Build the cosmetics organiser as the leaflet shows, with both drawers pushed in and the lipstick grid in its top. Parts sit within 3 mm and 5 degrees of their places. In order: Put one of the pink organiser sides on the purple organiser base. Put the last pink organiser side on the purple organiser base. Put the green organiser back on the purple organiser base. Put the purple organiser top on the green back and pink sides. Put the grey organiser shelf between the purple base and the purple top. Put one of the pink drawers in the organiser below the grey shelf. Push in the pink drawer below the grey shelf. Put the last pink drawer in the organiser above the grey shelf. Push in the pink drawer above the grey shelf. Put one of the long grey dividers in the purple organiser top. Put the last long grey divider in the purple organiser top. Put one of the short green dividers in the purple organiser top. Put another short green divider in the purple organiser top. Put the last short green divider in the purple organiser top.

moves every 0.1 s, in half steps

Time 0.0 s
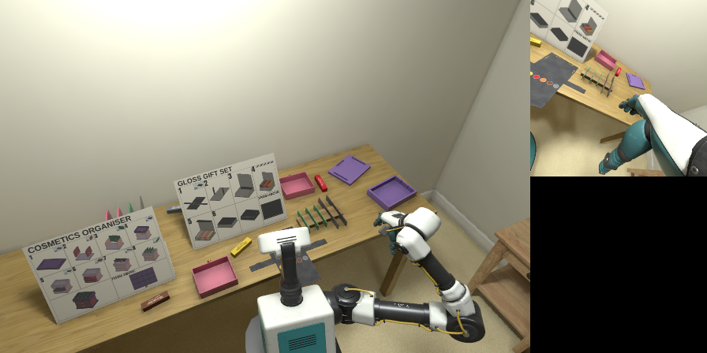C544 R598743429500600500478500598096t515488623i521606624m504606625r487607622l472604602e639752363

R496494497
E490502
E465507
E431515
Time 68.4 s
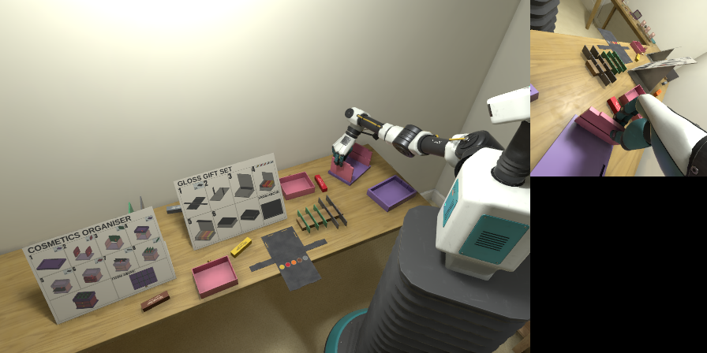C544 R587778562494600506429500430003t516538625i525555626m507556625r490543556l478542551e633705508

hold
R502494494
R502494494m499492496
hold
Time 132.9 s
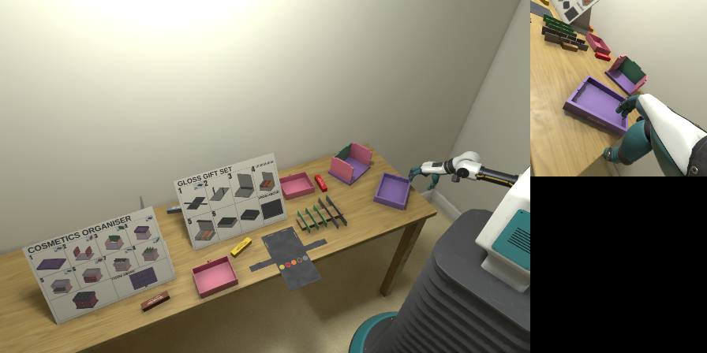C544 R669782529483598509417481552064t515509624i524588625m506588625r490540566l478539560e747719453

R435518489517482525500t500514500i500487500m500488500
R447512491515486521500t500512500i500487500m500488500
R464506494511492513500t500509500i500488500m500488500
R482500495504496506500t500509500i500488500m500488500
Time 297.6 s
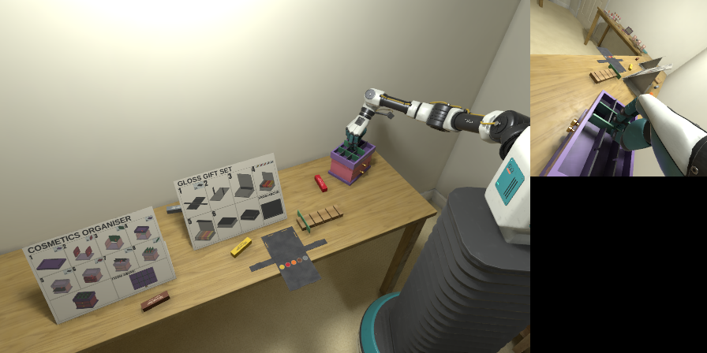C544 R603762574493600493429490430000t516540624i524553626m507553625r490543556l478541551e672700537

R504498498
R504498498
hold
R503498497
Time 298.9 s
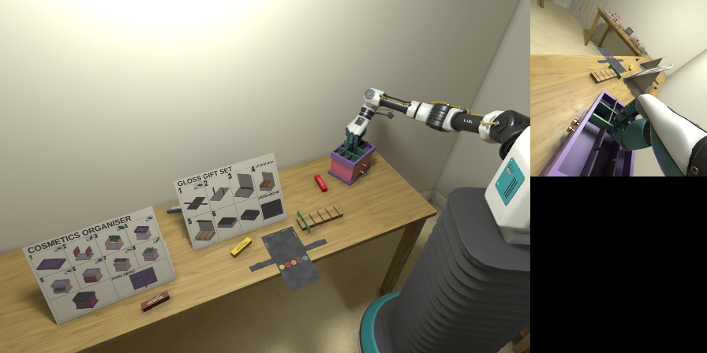C544 R603762574492600494429490430000t516540624i524553626m507553625r490543556l478541551e672700537

R501496493500498500500
hold
R498498493500502500500
hold
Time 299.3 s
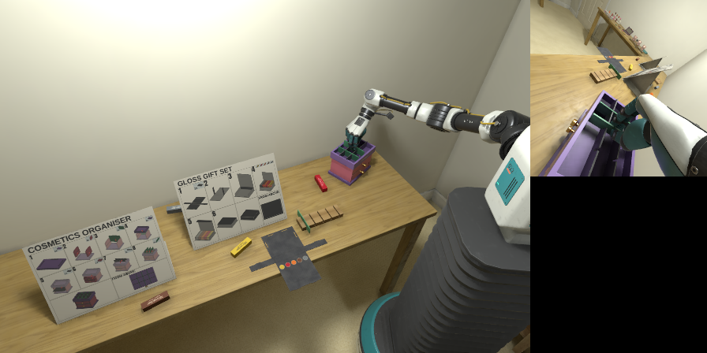C544 R603762573492600494430490429000t516540624i524553626m507553625r490543556l478541551e672700537

R502498497
R504496498
R504498498500498500500
hold
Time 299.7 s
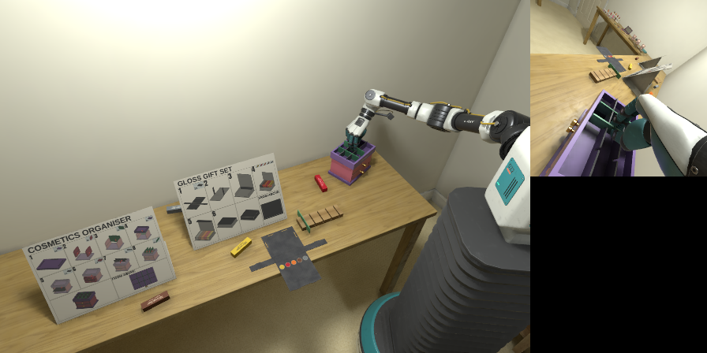C544 R603763573492600494429490430000t516540624i524553626m507553625r490543556l478541551e672700537

hold
hold
hold
R503498497
R503502497
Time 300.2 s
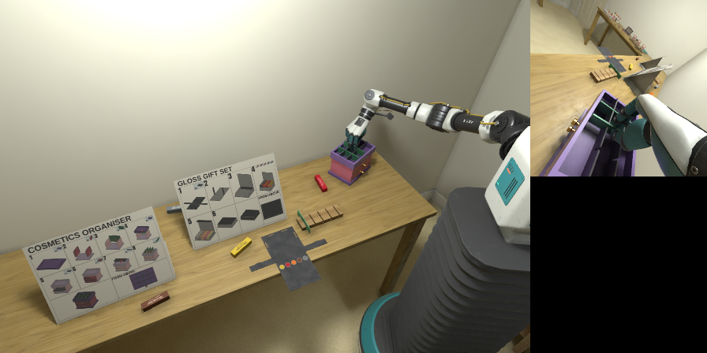C544 R603763574492599493430490430000t516540624i524553626m507553625r490543556l478541551e671700537

R504506495
R504508495
R502508494
R502506494
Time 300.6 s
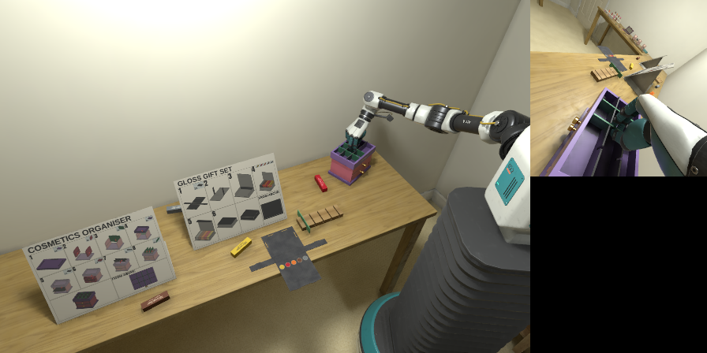C544 R603766573492599493430490430000t515540624i524553626m507553625r490543556l478541551e670701536

R502502494
hold
hold
Rt501507497i499496498m499496498
R502502497t501500500i500499500m500499500
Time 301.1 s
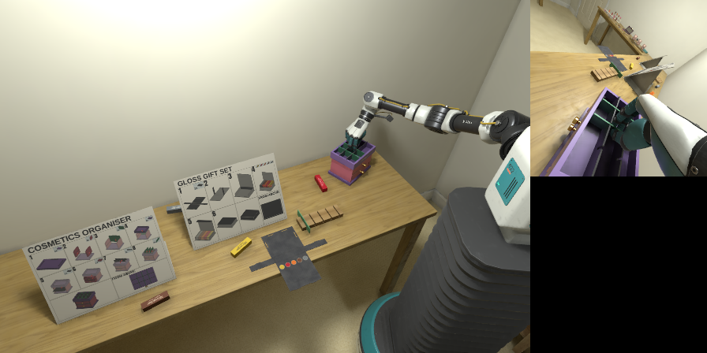C544 R603766573492600494430490430000t515540624i524553626m507553625r490543556l478541551e670701536

R502500497t500498500i500502500m500502500
R503494497t500496500i500504500m500504500
R503474497t500493500i500512501m500508500r500499502l500499502
R498452490i500509499m500507500r500497503l500499504
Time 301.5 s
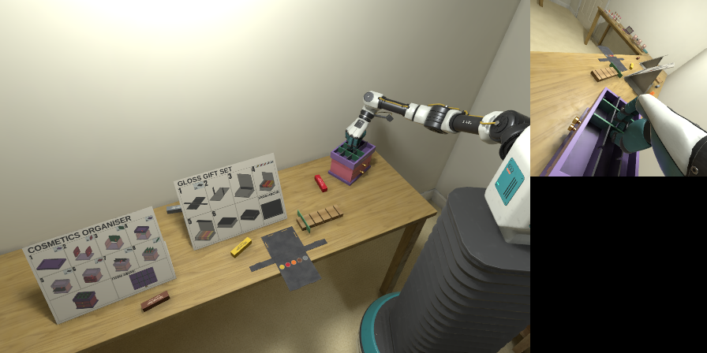C544 R603766574493600493430490430005t515536624i524556626m506556625r490543556l478541551e670701536

R475444467503504500500t500497500i500504499m500504500r500499505l500499503
R448450440503508500500i500499499r500499503l501499505
R430466421504510498500r500500502l501499504
R422480415506510499500r500500502l501499504
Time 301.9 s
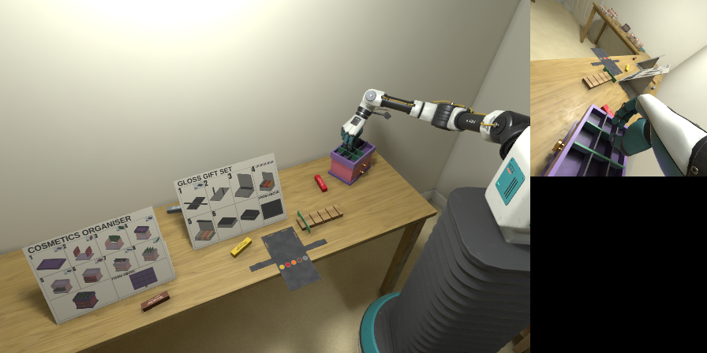C544 R594756564493600496426492433015t515532624i524562625m506561625r490541561l479539557e676700537

R424500406504510501500r500500502l500500502
R428514404504512501500r500500502
R435524402506512502500r500500502
R438524402507512503500r500500502
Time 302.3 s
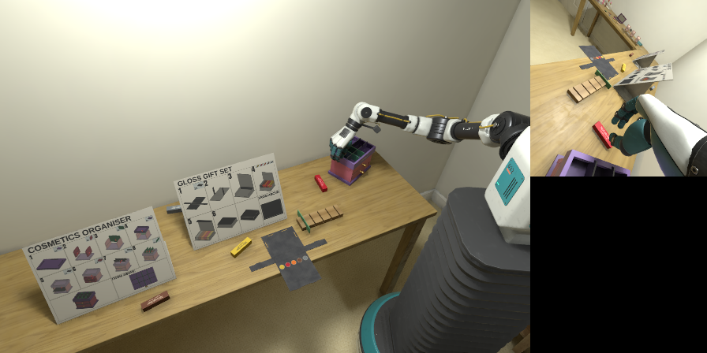C544 R579758545493600500421495439015t515532624i524562625m506561625r490541564l478539559e672712529

R436524400507512503500r500500502
R432520402507514503500
R431522404507514503500
R433526405507514503500
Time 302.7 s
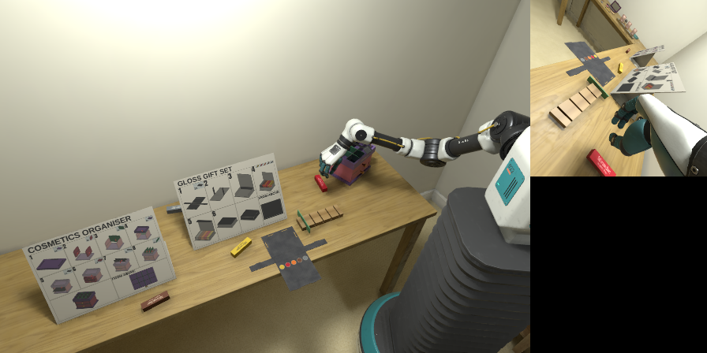C544 R567763528492600505416496445015t515532624i524562625m506561625r490541566l478539559e662726511

R434530409506514502500
R438534412507514501500
R442542413507512501500
R440546411507512501500
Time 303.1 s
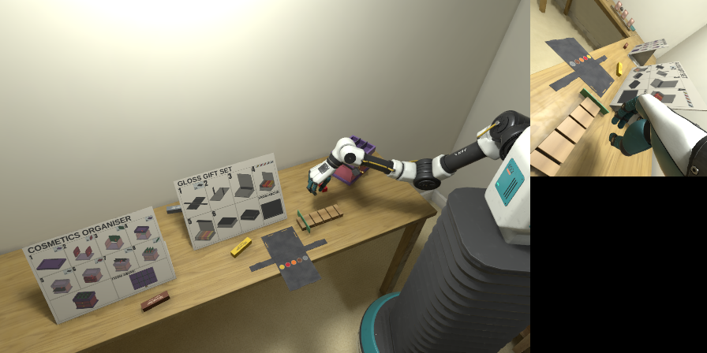C544 R551771507492599510411497454015t515532624i524562625m506561625r490541566l478539559e650732489

R443548418507512501500
R446546423507510501500
R459536439506508499500
R473524458504504501500
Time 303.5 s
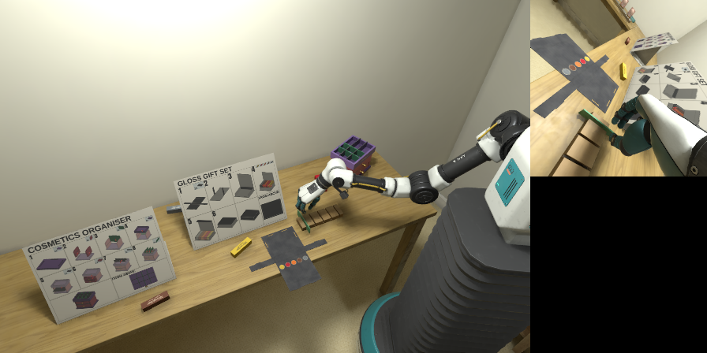C544 R541780494493599514408499460015t515532624i524562625m506561625r490541566l478539559e640731473

R488510480
hold
hold
hold
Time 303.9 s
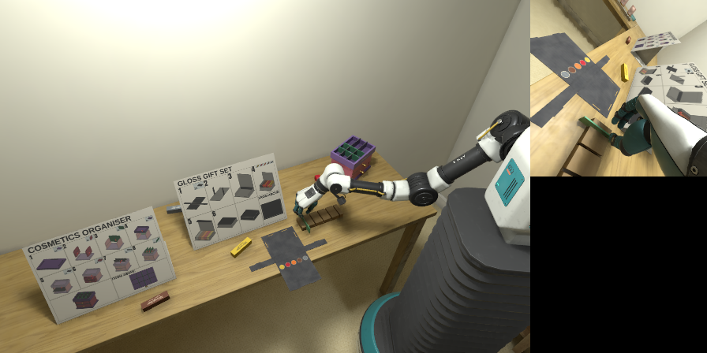C544 R538783490493598516408500461015t515532624i524562625m506561625r490541566l478539559e639730471

hold
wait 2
R501498498
R502498501500502500500
hold
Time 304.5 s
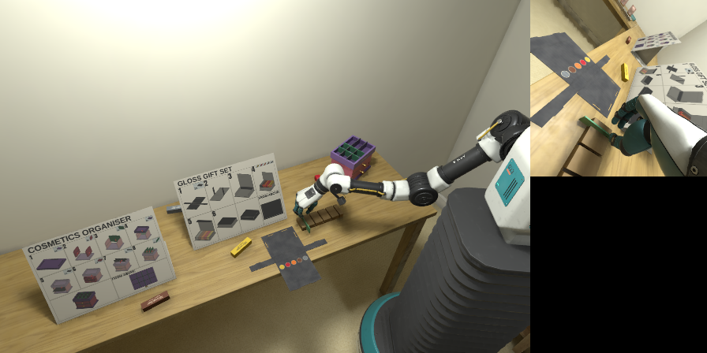C544 R538783490493598516408500462015t515532624i524562625m506561625r490541566l478539559e639730471

hold
hold
R501518496
R502540494
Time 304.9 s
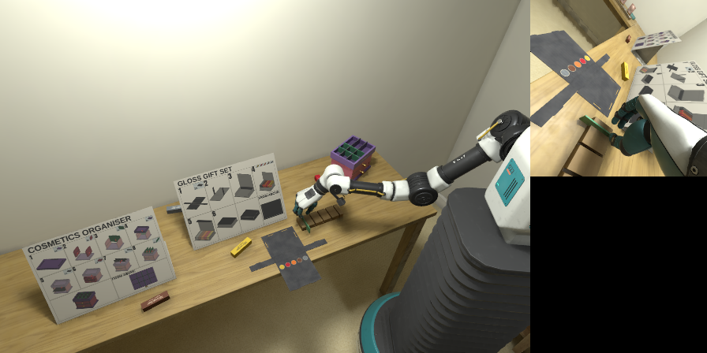C544 R538786490493598516407500462015t515532624i524562625m506561625r490541566l478539559e638730471

R503550493
R501538496
R501522496
hold
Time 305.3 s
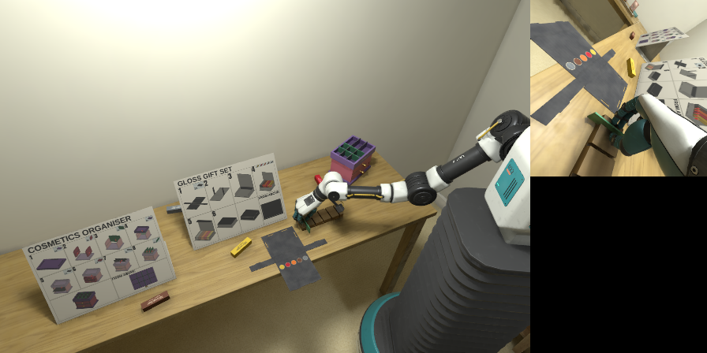C544 R538793490493598516407499462014t515532624i524561625m506561625r490541566l478539559e637729471

hold
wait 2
Rt500503500i500496500m500495500
hold
Rt500503501i500495500m500495500
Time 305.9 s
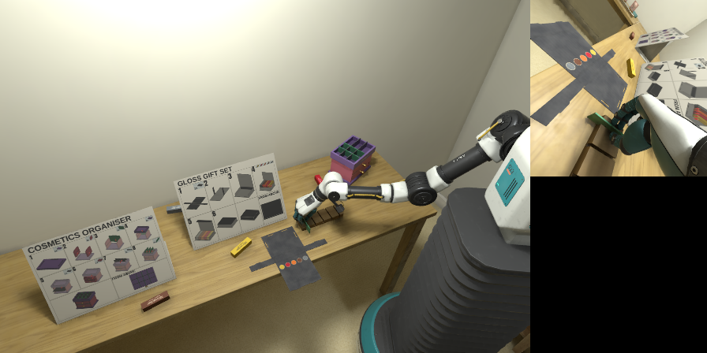C544 R538793489493598516407499462009t516534624i524559625m506558625r490541566l478539559e637729470

R503498500t499503501i500495500m500495500
Rt499504500i500495500m500495500
Rt500506500i500495500m500495500
Rt500506500i500495500
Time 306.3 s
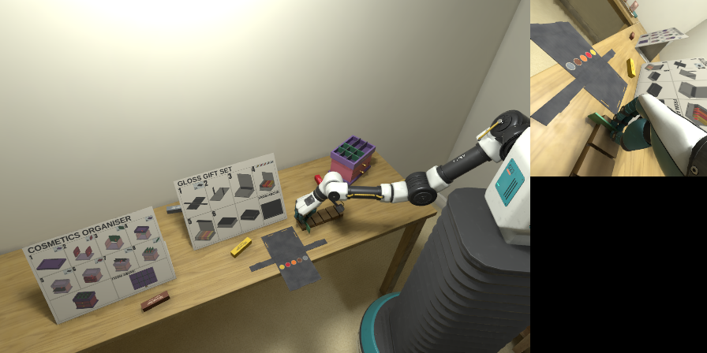C544 R538793489493598516407499462002t515537625i524554626m506553626r490541566l478539559e637729471

Rt501505498i499498499m500498498
Rt501511495i498496497m499495496r500500498l501500498
R501496498t502517493i498493496m499492495r500500497
R503492500t502517493m499492496r500500497l501500497
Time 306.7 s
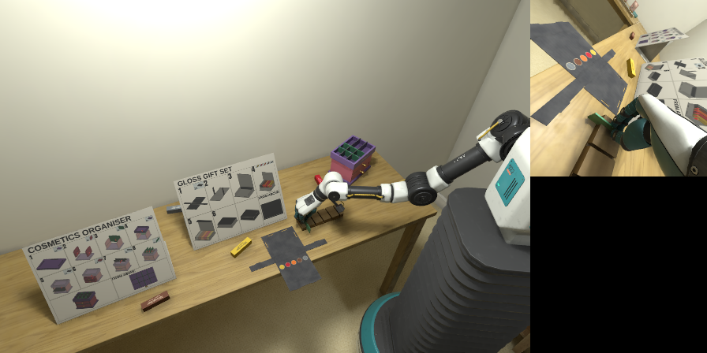C544 R538793489493599516407499462000t515539624i523552625m506552625r490541564l479539558e637729471

R503476500i499492497m499491496r500500497
R501460498t502516494i498492497r500500497l500500498
R500454497r500500497l500500498
R501460496r500500497l500501498
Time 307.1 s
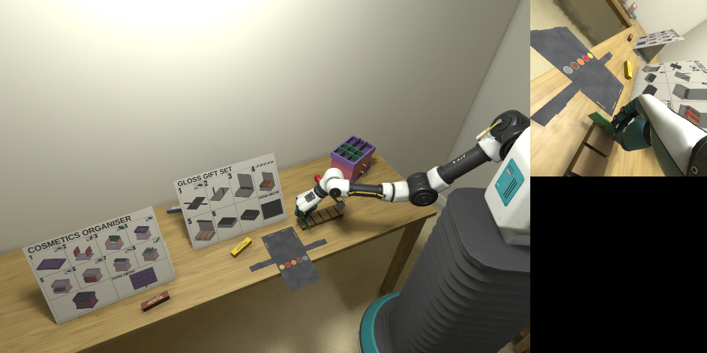C544 R538787490493598516407499462000t515539624i524552625m506552625r490540560l479540555e639730470

R501474496
Rr500501497l500501498
R501496498
hold
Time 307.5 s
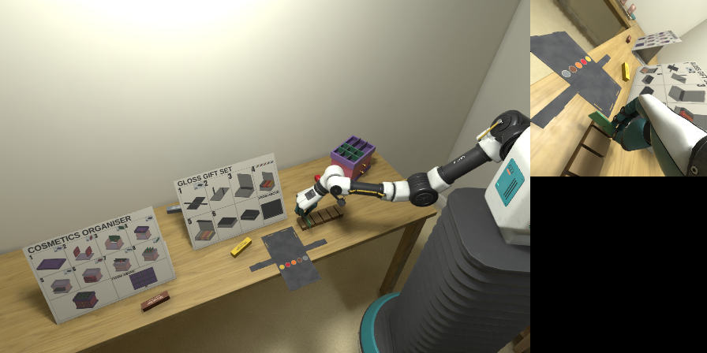C544 R538784489493598516407499462000t515539624i523553625m506552625r490541558l479541553e639730470

Rr499501499l500501498
R505492509500498500500
R516484528500494500500
R527474555500490500500
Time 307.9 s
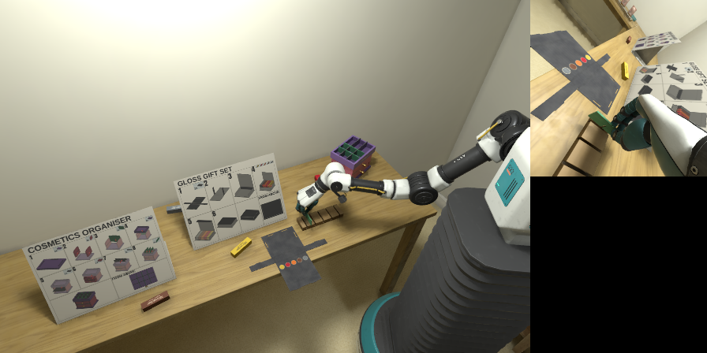C544 R539783492493598516408500460000t515539624i523553625m506552625r490542556l478542551e640730473

R539466580499484502500
R546458596499480502500
R552456595499478502500
R554456592499478502500
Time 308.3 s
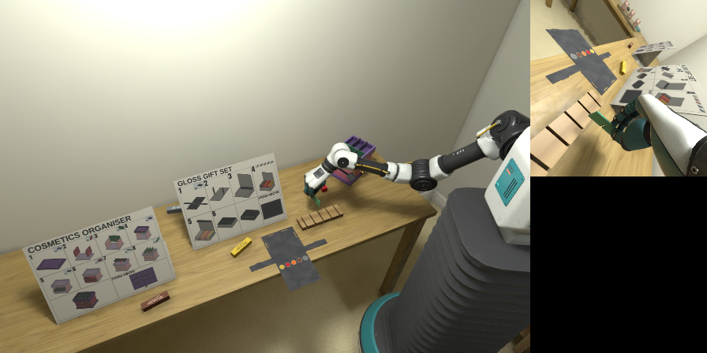C544 R549775513489598514415498447000t515539624i523553625m506552625r490542556l478542551e646731489

R553454594497478500500
R556454596498478499500
R557454595498480499500
R561454593497480500500
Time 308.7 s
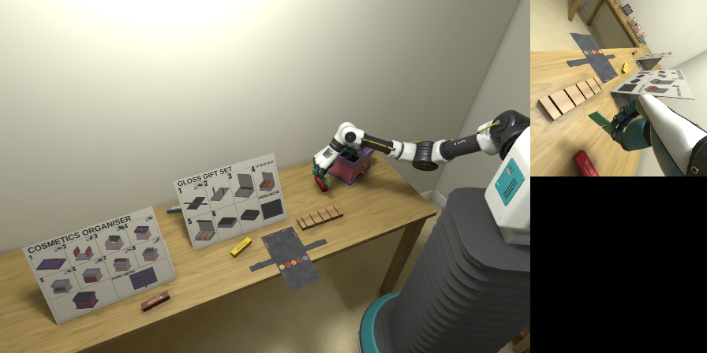C544 R561766532487599511424498435000t515539624i523553625m506552625r490542556l478542551e654724509

R560452592497480500500
R561450587499482502500
R562446586499484502500
R566448584499484502500
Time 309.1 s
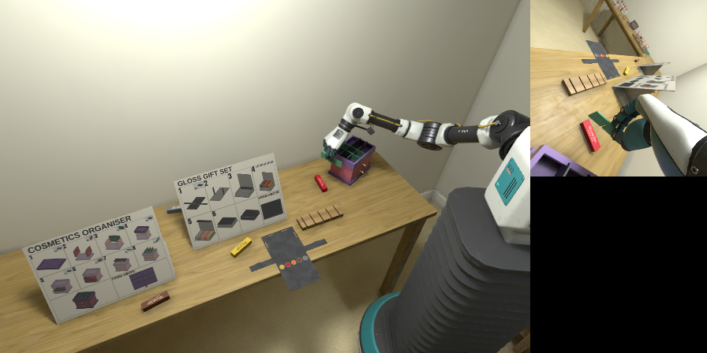C544 R573757551485599508433496426000t515539624i523553625m506552625r490542556l478542551e663713526

R564454580499486502500
R555464569499488502500t501515494r500501499
R541474551499492502500
R524484527
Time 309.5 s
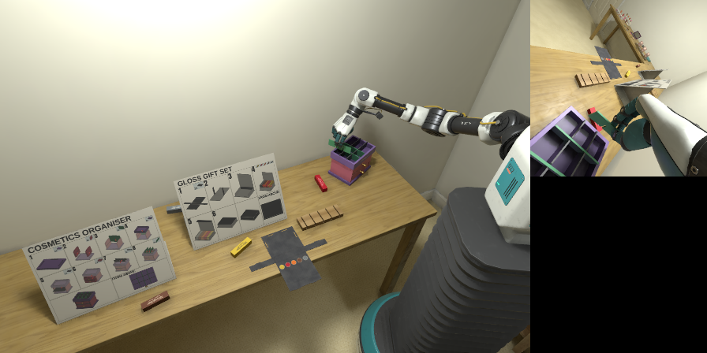C544 R583750564483598506439494421000t515539624i523552625m506552625r490543556l478542551e667703534

R511492509
R503496500
hold
hold
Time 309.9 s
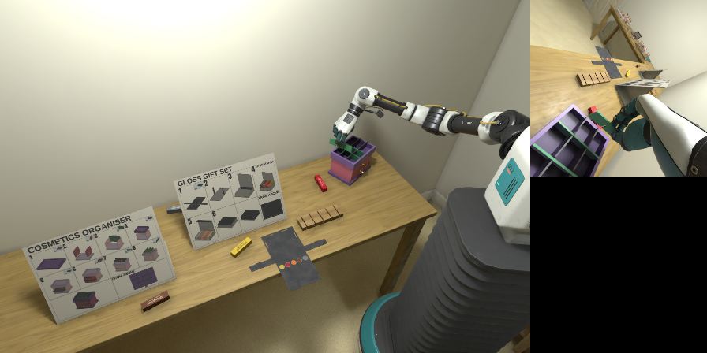C544 R584750565483598506439495421000t515539624i523552625m506552625r490543556l478542550e667702535

B500500499
B496497489
B490493473
B485490460
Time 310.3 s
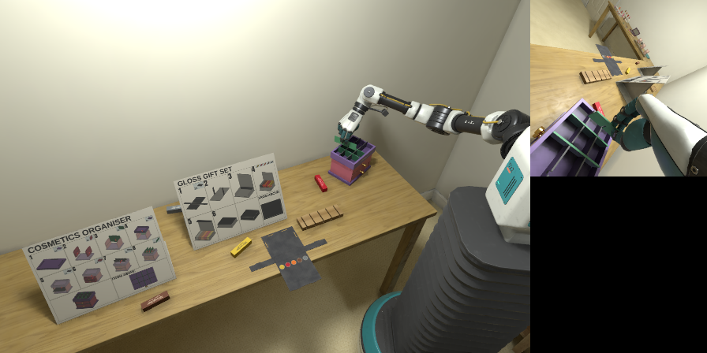C544 R593750571484598507435495424000t515539624i523552625m506552625r490543556l478542550e673702536

B484489457
B487492467
hold
hold
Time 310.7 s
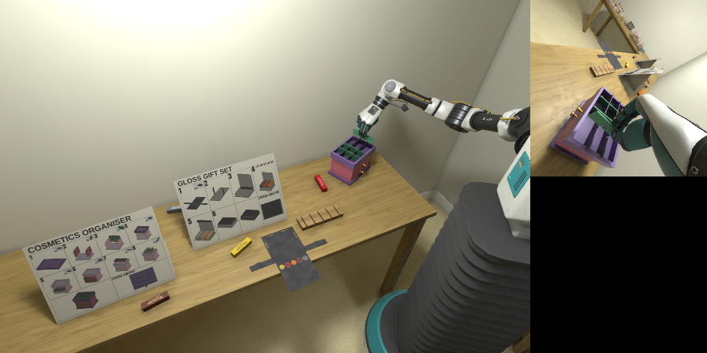C544 R613750581483598508429494430000t515539624i523552625m506552625r490543555l478542550e690702539

R486496492501498498500
hold
hold
hold
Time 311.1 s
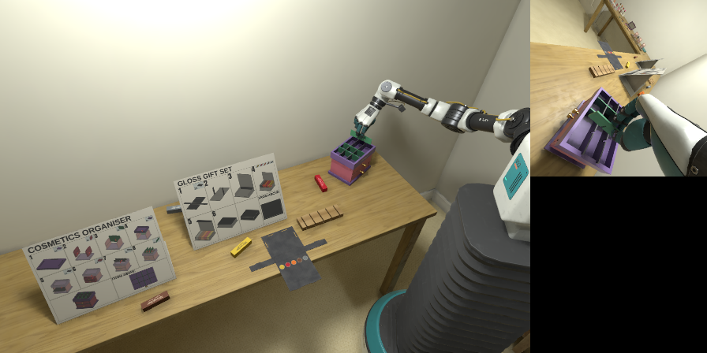C544 R610750579484598508430495429000t515539624i523552625m506552625r490543555l478542550e689702539

hold
Rt500515495i498491496
hold
hold
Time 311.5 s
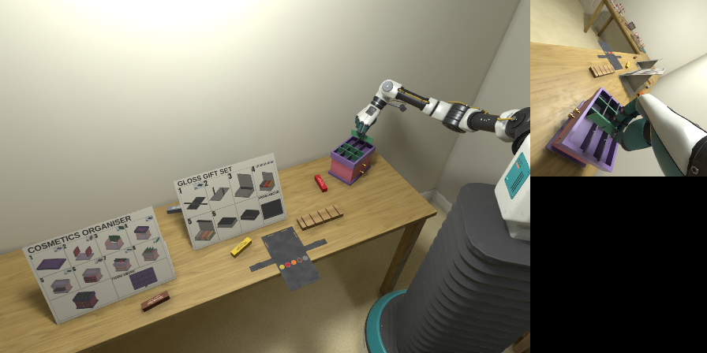C544 R611750580484598508430495429000t514539624i523552625m506552625r490543555l478542550e689702539

hold
hold
hold
hold
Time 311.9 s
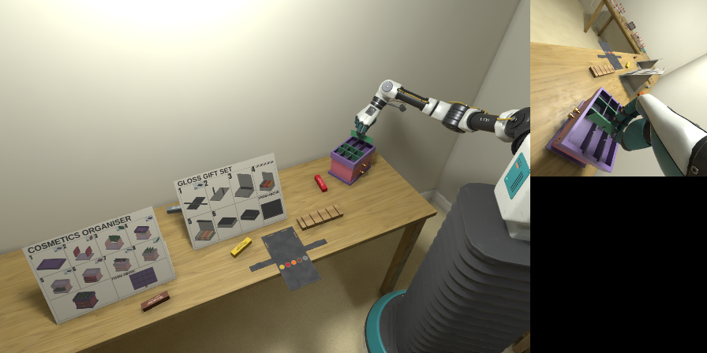C544 R611750580484598508430495429000t514539624i523552625m506552625r490543555l478542550e689702539

hold
hold
R501494494
hold
hold
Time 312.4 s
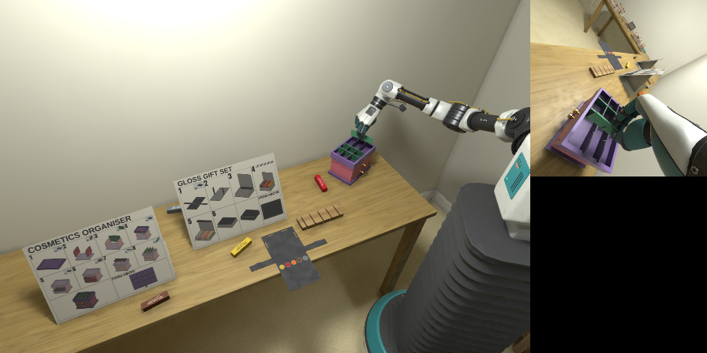C544 R611750579484598508430495429000t514539624i523552625m506552625r490543555l478542550e690702539

hold
R498510499504500505500
R496522500507502507500
R497528498507502507500
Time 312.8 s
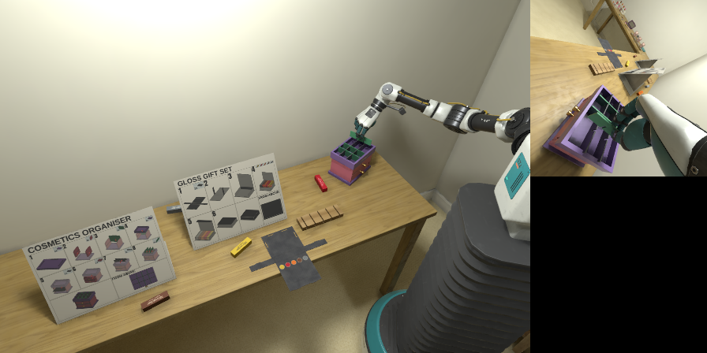C544 R610752580482598511430495429000t514539624i523552625m506552625r490543555l478542550e691703539

R499524497
R499514497502500504500
hold
hold
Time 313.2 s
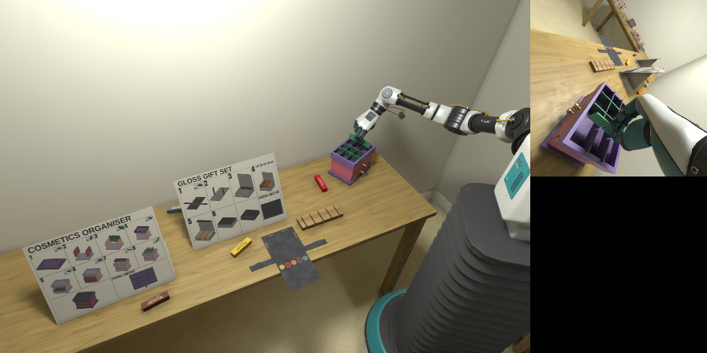C544 R609756580479597513430494429000t514539624i523552625m506552625r490543555l478542550e691704538

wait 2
R502498497
R500502496503502499500
R500502496
Rt502516494
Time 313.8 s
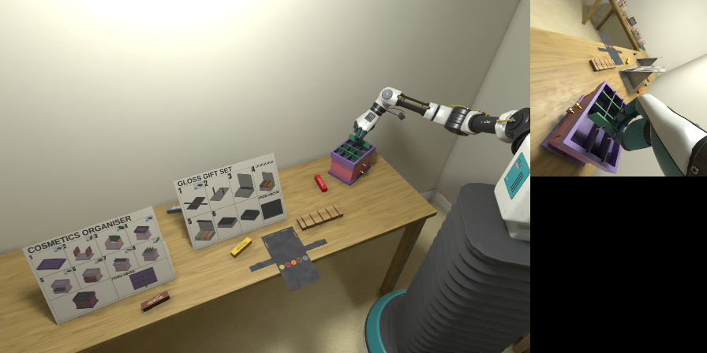C544 R609757580479597514429495430000t514539624i523552625m506552625r490543555l478542550e692705538

R501500498
R501502498
R501504498499500497500
R501504498496500495500
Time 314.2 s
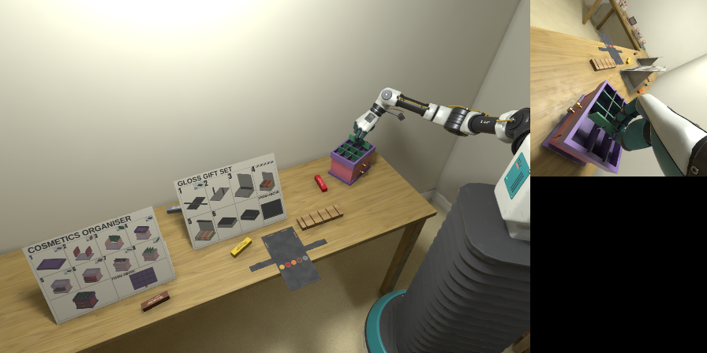C544 R609758580480597514429495430000t514539624i524552625m506552625r490543555l478542550e691705537

R501502498496500495500
R499502497
R499502497
R499502497
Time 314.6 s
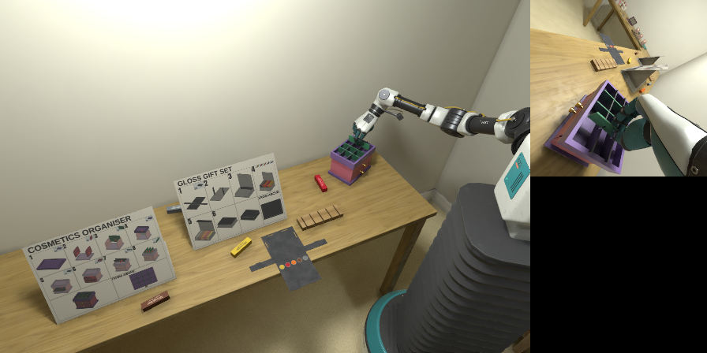C544 R609760580482598512429496430000t514539624i524552625m506552625r490543555l478542550e688706536

R501500498
R501502498502500501500
R502504497503500502500
R503504495504500505500
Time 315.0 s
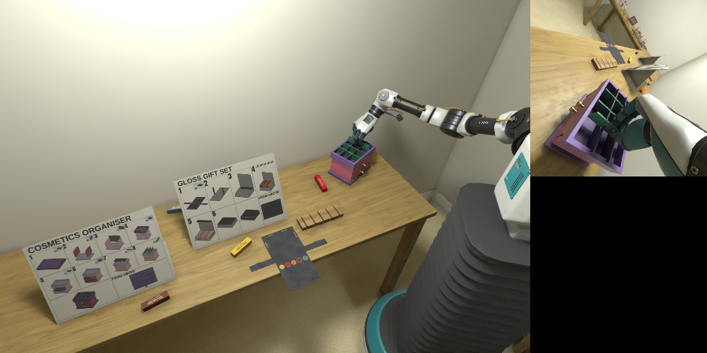C544 R609761580482597513429496430000t514539624i524552625m506552625r490543555l478542550e688706536

R503502495504500505500
hold
hold
hold
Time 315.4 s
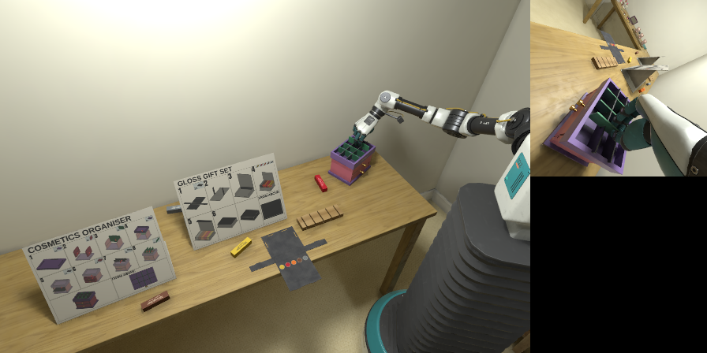C544 R609762580479597514429496430000t514539624i524552625m506552625r490543555l478542550e690707536

hold
hold
R502498497
hold
R503500499
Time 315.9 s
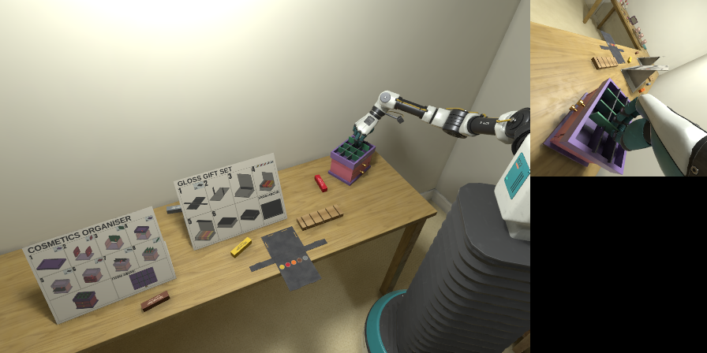C544 R609762580479597514429495429000t514539624i524552625m506552625r490543555l478542550e690707536

hold
R503498499
hold
R504498500
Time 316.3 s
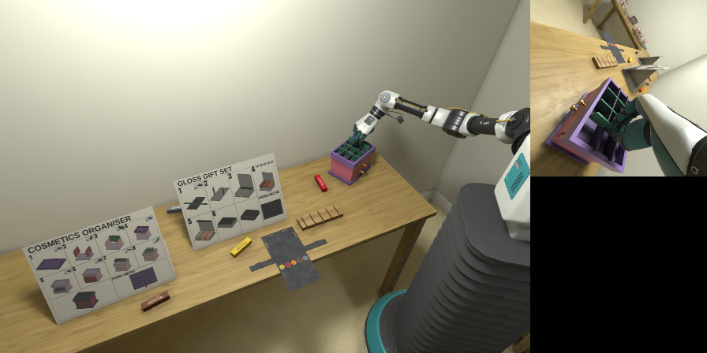C544 R610762581480597514429496430000t514539624i524552625m506552625r490543555l478542550e690706536

hold
R504496498
R502498497
hold
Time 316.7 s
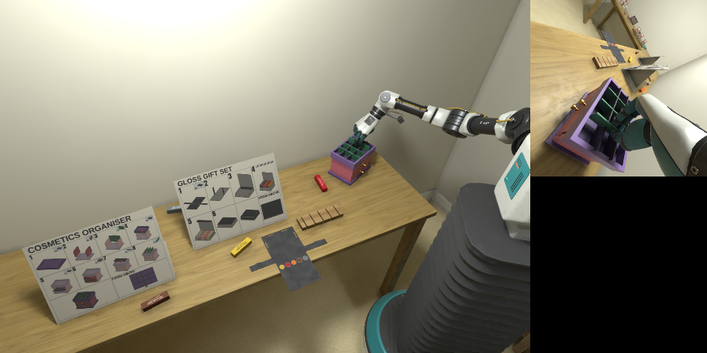C544 R610762581479597514429495429000t514539624i524552625m506552625r490543555l478542550e690706536

R500498496
R499498495
hold
hold
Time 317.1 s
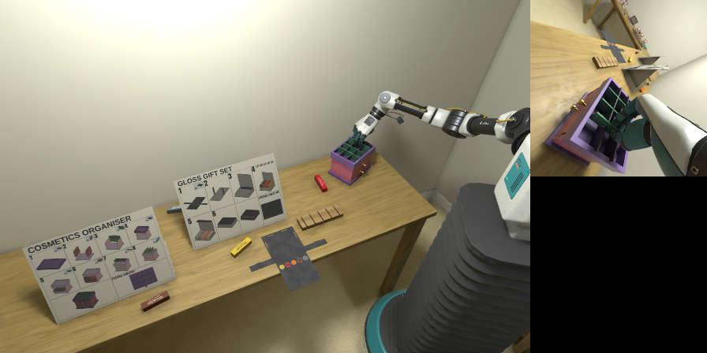C544 R610763581480597514429495429000t514539624i524552625m506552625r490543555l478542550e690707536

hold
hold
R501498498
R501502498
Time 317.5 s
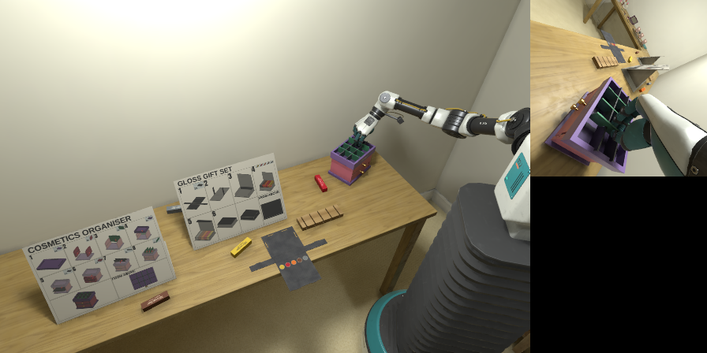C544 R610763581479597514429495429000t514539624i524552625m506552625r490543555l478542550e689707536

R500504496
R500504496
R502506497
R502508497
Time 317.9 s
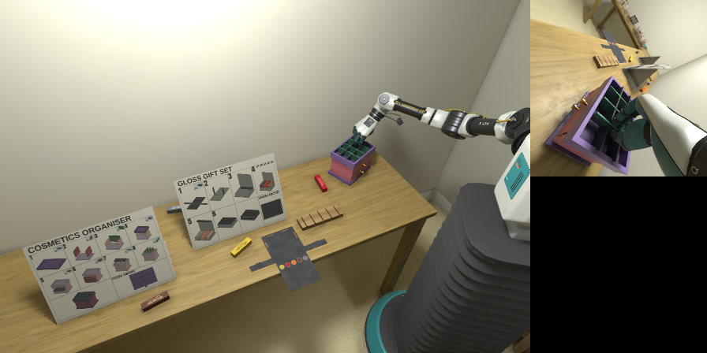C544 R610765580480597514429495430000t514539624i524552625m506552625r490543555l478542550e689707536

R503506495
hold
hold
hold
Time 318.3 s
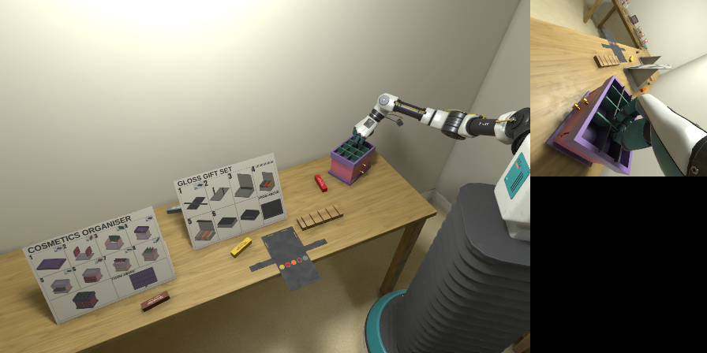C544 R610766580479597514429495430000t514539624i524552625m506552625r490543555l478542550e689708535

hold
R501498498t500508497i499496498m500495497
R503498499t501500500i500500501m500499500
Rt500498500i500502500m500502500
R503494499t500496500i500504500m500504500
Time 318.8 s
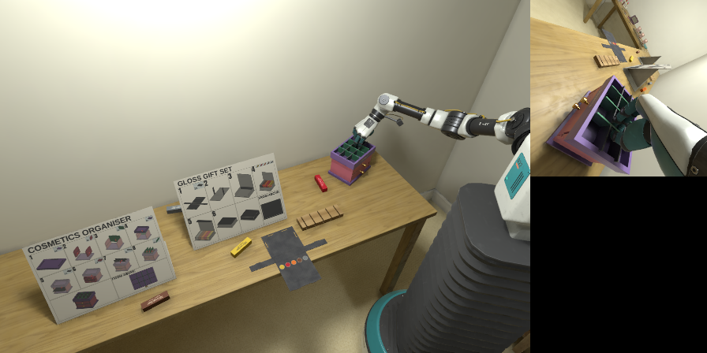C544 R610766581479597514429495429001t514537624i524553626m506553626r490543555l478542550e688708535

R503480499t500493500i501512501m500510500r500499502l500499501
R502460497i501511500m500509500r500498506l501498505
R502440497t501497500i500506499r500499504l500499504
R502428497i499500499m500501500r500498504l501498504
